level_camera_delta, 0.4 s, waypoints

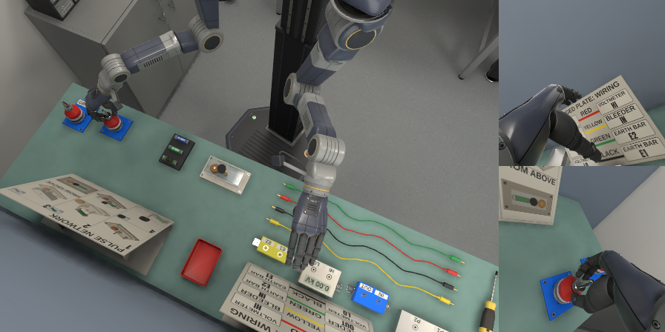R -519 1085 589, 0 100 1, -96 1 -28, 28, tips 15 25 125, 24 69 126, 6 68 125, -10 42 59, -22 40 53. L 96 859 114, -13 87 -48, 22 50 84, 96, tips 15 12 123, 21 -106 124, 4 -106 125, -13 -107 122, -28 -104 102. Base. Camera 1181, -2 94 34, 100 2 0

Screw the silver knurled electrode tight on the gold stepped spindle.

R500501499499416499499t499500500i500500500m500501500r500499506l501499506 L500500500t500500500m500500500 B500500500
